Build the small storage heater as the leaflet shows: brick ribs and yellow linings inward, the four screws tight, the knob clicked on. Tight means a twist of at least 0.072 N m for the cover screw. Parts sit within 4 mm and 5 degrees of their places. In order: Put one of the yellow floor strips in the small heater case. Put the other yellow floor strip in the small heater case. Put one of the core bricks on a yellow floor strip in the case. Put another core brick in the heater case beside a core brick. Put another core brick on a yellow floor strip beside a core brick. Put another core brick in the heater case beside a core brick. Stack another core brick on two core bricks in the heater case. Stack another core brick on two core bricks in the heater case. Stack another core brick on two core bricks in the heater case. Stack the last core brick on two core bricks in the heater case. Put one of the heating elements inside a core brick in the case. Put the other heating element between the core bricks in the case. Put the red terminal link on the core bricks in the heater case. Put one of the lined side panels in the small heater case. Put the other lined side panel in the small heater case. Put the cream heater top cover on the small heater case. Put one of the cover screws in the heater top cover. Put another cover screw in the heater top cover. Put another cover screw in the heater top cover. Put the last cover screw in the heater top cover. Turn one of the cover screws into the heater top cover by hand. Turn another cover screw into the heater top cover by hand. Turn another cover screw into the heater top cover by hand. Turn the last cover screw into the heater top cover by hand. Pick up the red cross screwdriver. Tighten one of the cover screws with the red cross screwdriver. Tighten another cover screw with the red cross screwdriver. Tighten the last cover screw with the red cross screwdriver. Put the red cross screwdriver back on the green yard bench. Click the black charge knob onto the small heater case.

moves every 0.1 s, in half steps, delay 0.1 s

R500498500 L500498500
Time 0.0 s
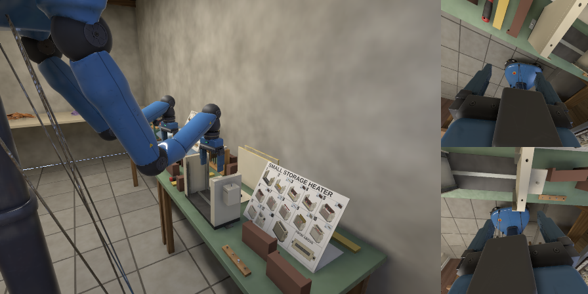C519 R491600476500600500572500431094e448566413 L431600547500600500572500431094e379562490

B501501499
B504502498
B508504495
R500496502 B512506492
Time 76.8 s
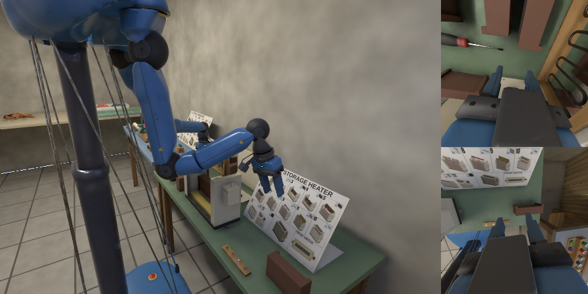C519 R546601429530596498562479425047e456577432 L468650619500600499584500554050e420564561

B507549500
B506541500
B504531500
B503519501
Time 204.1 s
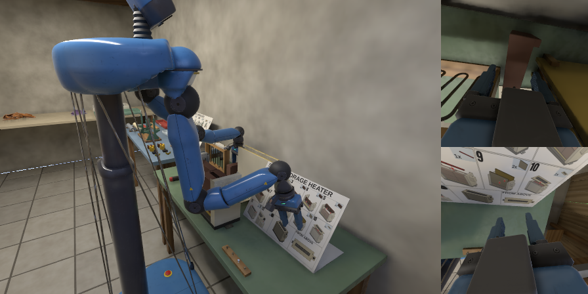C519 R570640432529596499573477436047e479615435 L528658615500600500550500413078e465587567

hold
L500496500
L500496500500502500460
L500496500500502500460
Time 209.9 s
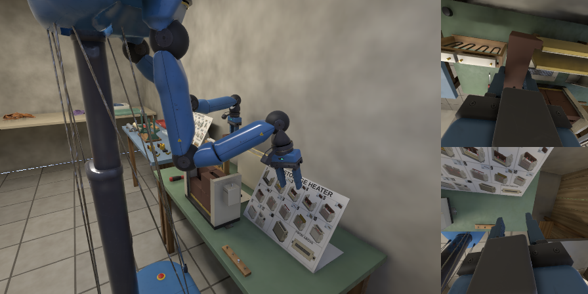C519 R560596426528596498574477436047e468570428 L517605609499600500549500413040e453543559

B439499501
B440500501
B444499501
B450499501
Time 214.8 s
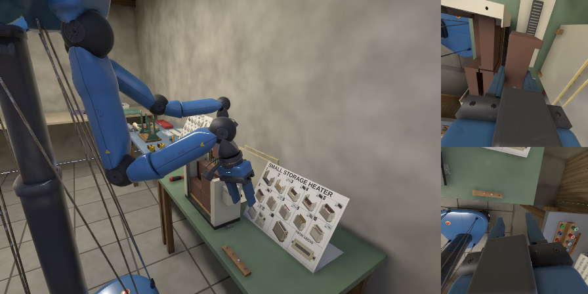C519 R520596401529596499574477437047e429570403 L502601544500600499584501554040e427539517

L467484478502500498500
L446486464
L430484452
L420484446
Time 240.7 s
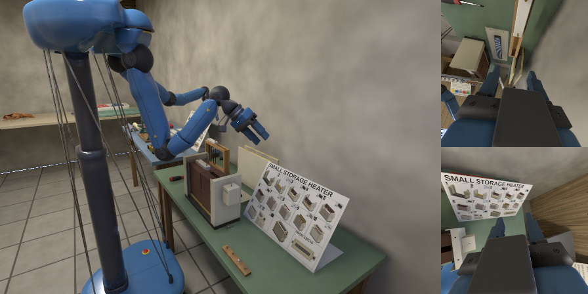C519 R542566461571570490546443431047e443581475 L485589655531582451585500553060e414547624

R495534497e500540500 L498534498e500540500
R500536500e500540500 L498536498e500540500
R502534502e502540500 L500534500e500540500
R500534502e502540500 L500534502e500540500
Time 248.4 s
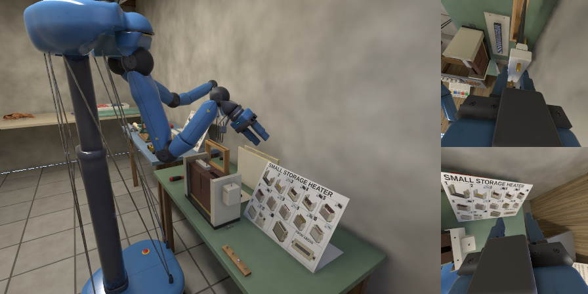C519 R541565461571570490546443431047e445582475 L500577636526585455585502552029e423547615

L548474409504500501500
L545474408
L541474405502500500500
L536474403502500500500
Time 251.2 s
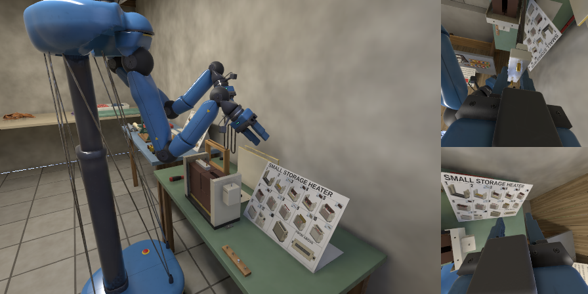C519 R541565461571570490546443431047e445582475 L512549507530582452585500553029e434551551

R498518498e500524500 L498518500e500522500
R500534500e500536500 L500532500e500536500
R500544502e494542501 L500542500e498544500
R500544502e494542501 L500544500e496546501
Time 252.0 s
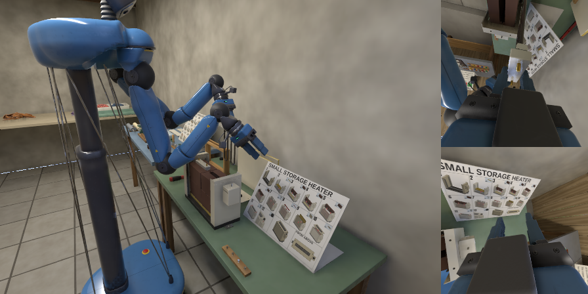C519 R541581461571570490546443431047e443596475 L512565507530582452585500553029e433565551

R500530500e504540499 L500528500e502536500
R500522500e510538498 L500522500e506532499
R500508500e510522498 Le504518499
hold
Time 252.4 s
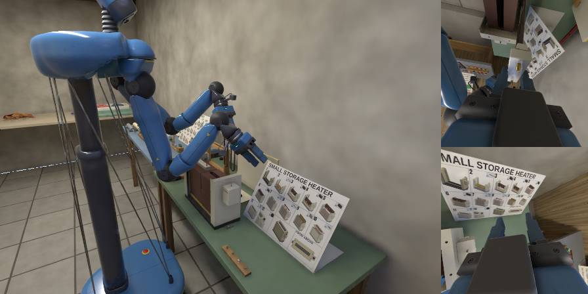C519 R541588461571570490546443431047e444604475 L512572507530582452585500553029e434574551

hold
hold
hold
hold
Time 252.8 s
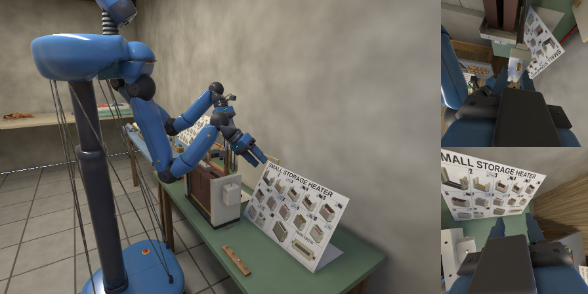C519 R541588461571570490546443431047e445605475 L512572507531582452585500553029e434574551

hold
hold
R498496500
hold
L498494500
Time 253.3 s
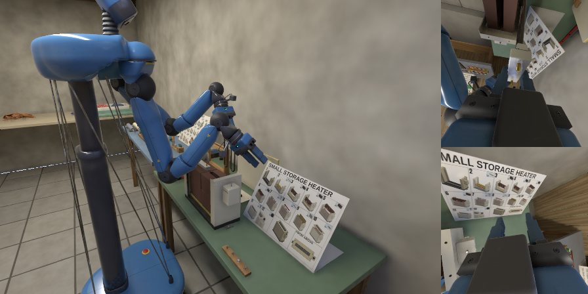C519 R541589461571570490546443431047e445605475 L512572507530582452585500553029e434574551

L486494492
L468496484
L450498471
L436498462
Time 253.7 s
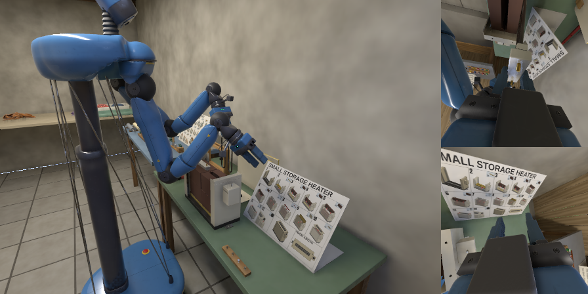C519 R541589461571570490546443431047e445605475 L507572505531582452585500553029e432576550

L447504466
L469514477
L488520488
L497524496
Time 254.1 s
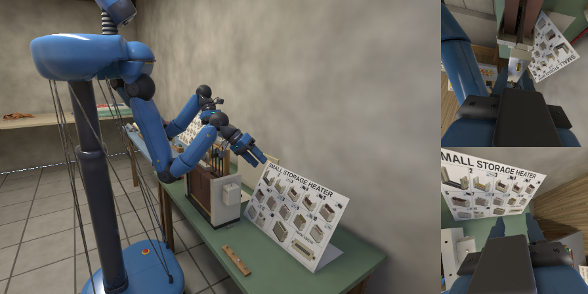C519 R541589461571570490546443431047e445605475 L497576498531582452585500553029e426581547

L500534502
L498548502
L498558500
L498568500
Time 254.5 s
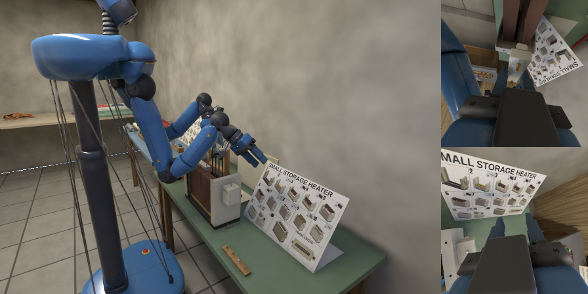C519 R541589461571570490546443431047e445605475 L498586498530582451585500553029e421586548

L498572500
L500572502
L500572502
L498572500
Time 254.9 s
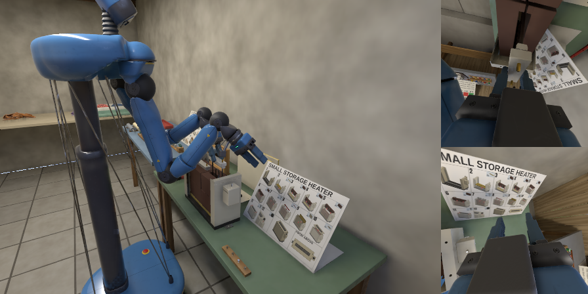C519 R541589461571570490546443431047e445605475 L498603498530582451585500553029e414591551

L498562500
L498546500
L498528500
L498514500
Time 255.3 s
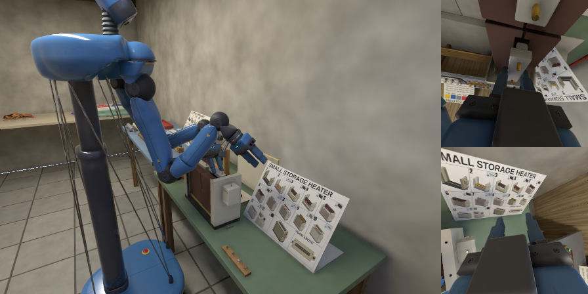C519 R541589461571570490546443431047e445605475 L498617498530582452585500553030e409595553

L500506500
L500504502
hold
hold
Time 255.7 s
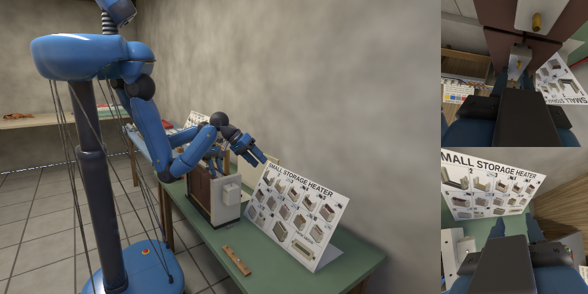C519 R541589461571570490546443431047e445605475 L498619498531582451585500553029e409595553

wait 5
L498504500500500500517
hold
hold
hold
hold
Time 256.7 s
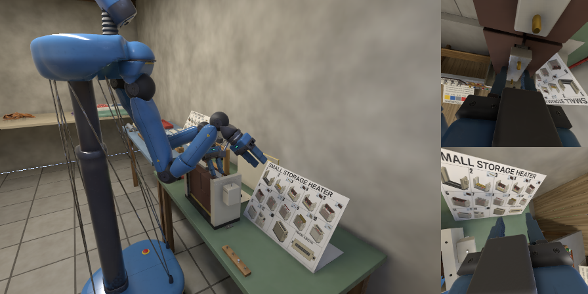C519 R541589461571570490546443431047e445605475 L497619498530582452585500553041e408595553

hold
L500488500
L500470502
L500456502
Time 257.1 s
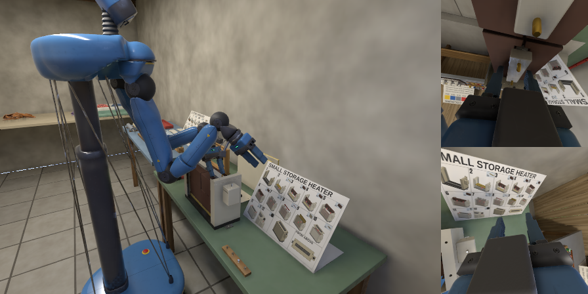C519 R541589461571570490546443431047e445605475 L497619498530582451585500553046e408596553

L500456500
L500458498
L498456500500502500500
L503454516504502497500
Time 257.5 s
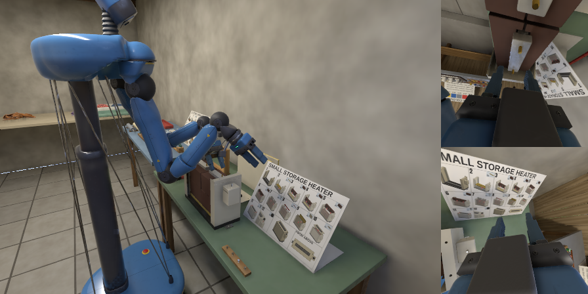C519 R541589461571570490546443431047e445605475 L497611498531582451585500553046e411594552

L513464557507498497500
L519480590509494496500
L522498606507490497500
L521510610507488497500
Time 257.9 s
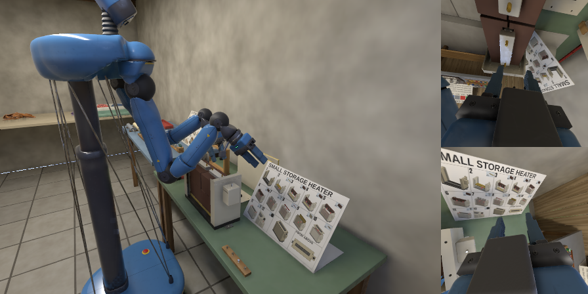C519 R541589461571570490546443431047e445605475 L500604509533583456584495554046e413593555

L515514609510486498500
L511514608510486498500
L504514607510488498500
L498514608510488498500
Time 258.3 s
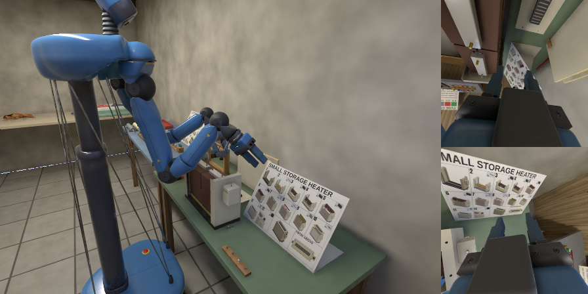C519 R541589461571570490546443431047e445605475 L504607534539585464578490562046e411595563

L495514609510488498500
L491516610510486500500
L484514609510486500500
L480514606510488500500
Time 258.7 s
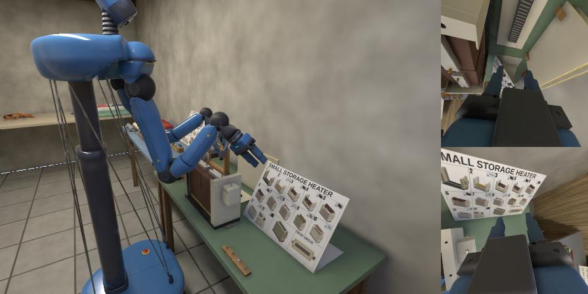C519 R541589461571570490546443431047e445605475 L503612558543587474572485568046e407598571

L475512605511488502500
L469512604511486502500
L465512603511486502500
L459514602511486502500
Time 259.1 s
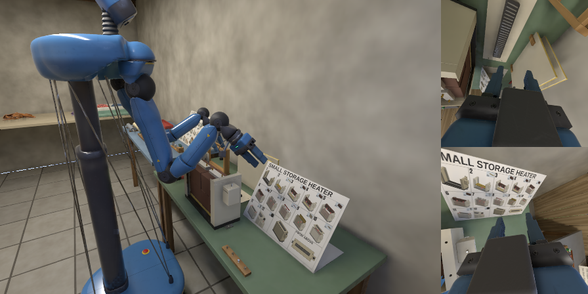C519 R541589461571570490546443431047e445605475 L498615582544588485565480574046e402600576

L454514600511488504500
L450512597509488504500
L445512594509486504500
L440510591509486504500
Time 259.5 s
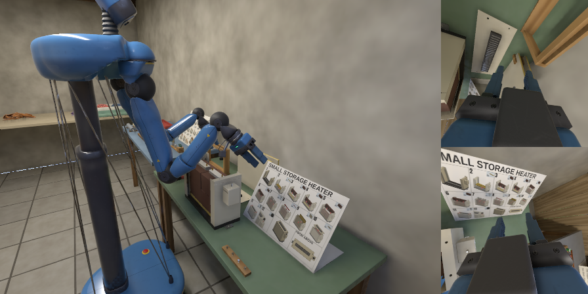C519 R541589461571570490546443431047e445605475 L488619604543590496558476578046e396602581

L435510588509486506500
L431512585509486506500
L426512581509486506500
L421510578507486507500
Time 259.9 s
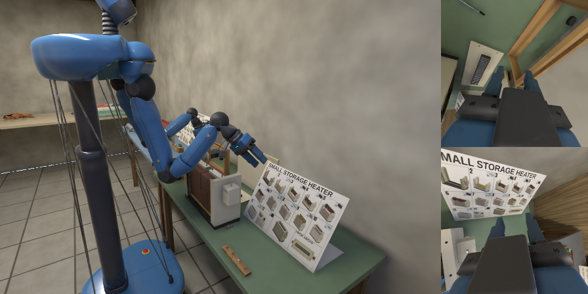C519 R541589461571570490546443431047e445605475 L473623624539592506550473582046e389604583

L416510573508486509500
L415508567508486509500
L410510562506486509500
L407508559506486509500
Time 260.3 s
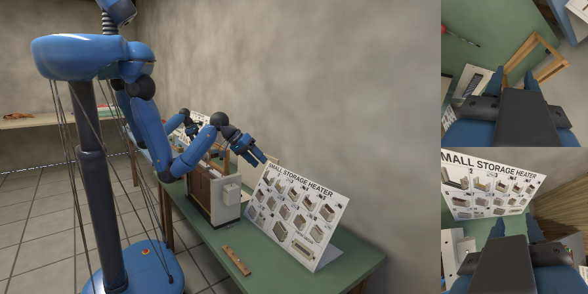C519 R541589461571570490546443431047e445605475 L455626641533593515543471585046e382605584

L404508553506486509500
L401508548506486511500
L398508540504486511500
L395508535504484511500
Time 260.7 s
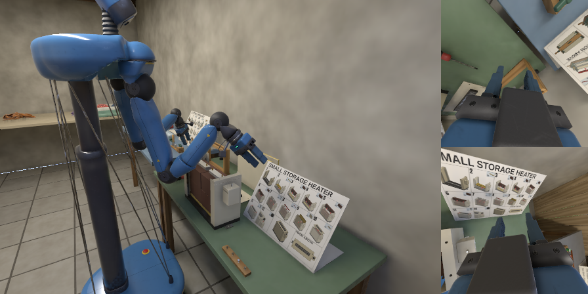C519 R541589461571570490546443431047e445605475 L437628652526594521537470588046e375606582

L394506529504484511500
L404504521502486510500
L427502512502490508500
L452500507501494506500
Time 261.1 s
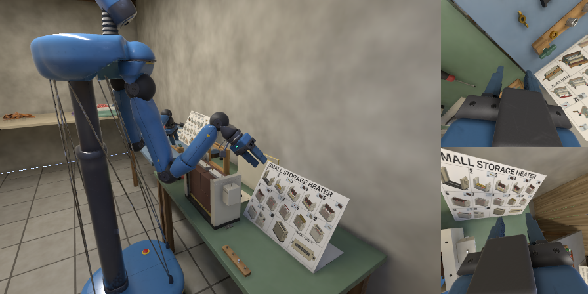C519 R541589461571570490546443431047e445605475 L411631659515595526528470591046e370607579

hold
L496496501
hold
hold
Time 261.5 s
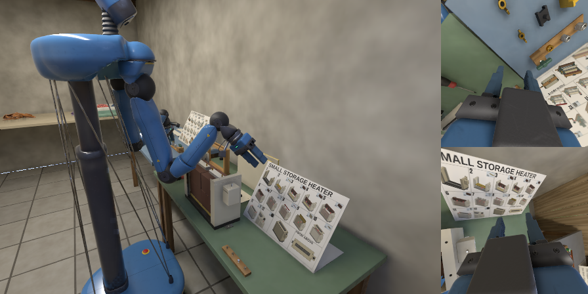C519 R541589461571570490546443431047e445605475 L405632661512596527526471592046e369607577

R500492500
R500484500e500490500 L500486500e500490500
R500474500e498476500 L500472500e500476500
R500462500e498464500 L500460500e500464500
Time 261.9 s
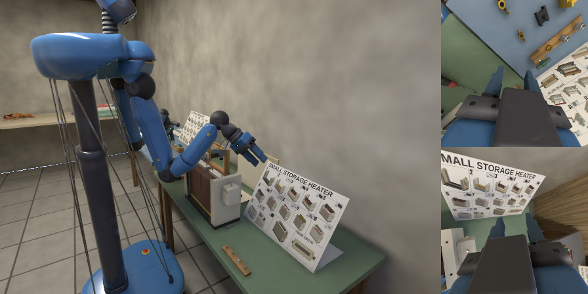C519 R541587461571570490546443431047e445604475 L405630661512596527526471592046e369607578

R498452500e502458500 L500452498e500460502
R498442500e510456498 L500444500e503458504
R500446500e506458499 L500448500e501458504
R500456500e500460500 L500454500e500460500
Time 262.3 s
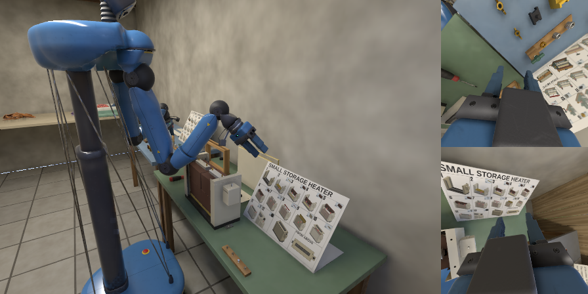C519 R541576461571570490546443431047e446595474 L405620661512595527526471592046e369598578

R500458500e500460500 L500456500e500460500
R500456498e500460500 L500456500e500460500
R500454498e500460500 L500456500e500460500
R500456500e500460500 L500456500e500460500
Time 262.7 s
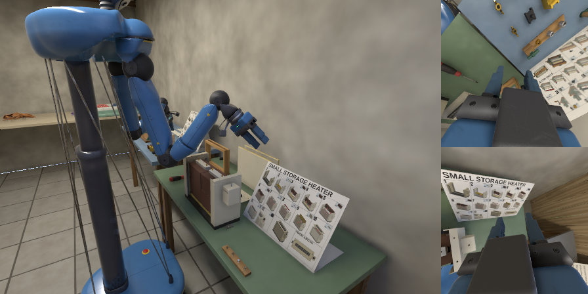C519 R541569461571570490546443431047e446586474 L405612661512596527526471592046e369589578

R500454500e500460500 L500456500e500460500
R500454500e500460500 L500454500e500460500
R500456500e498460500 L500456500e500460500
R500458500e498460500 L500458500e500460500
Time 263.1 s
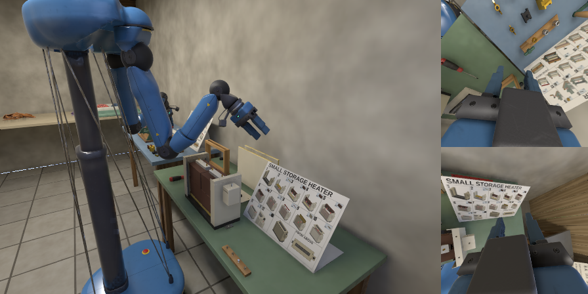C519 R541558461571570490546443431047e446577474 L405601661512596527526471592046e369580578

R500460500e496460501 L500460500e500460498
R498468500e490462502 L500466500e497460494
R498480500e490476502 L500478498e497472494
R500490500
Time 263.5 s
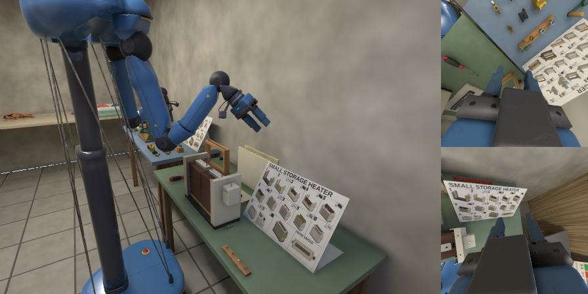C519 R541551461571570490546443431047e445569474 L405594661512595527526471592046e369571578

L500496500
hold
hold
hold
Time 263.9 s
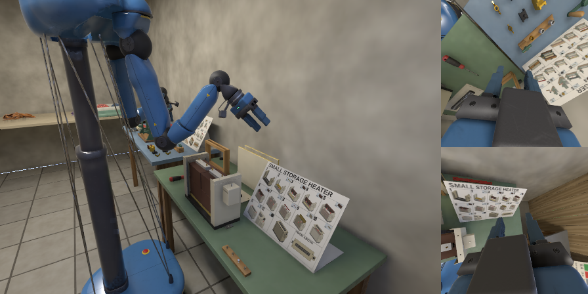C519 R541551461571570490546443431047e445568475 L405594660512596527526471592046e369570577

B501498500
B503491500
B507480500
B511470501
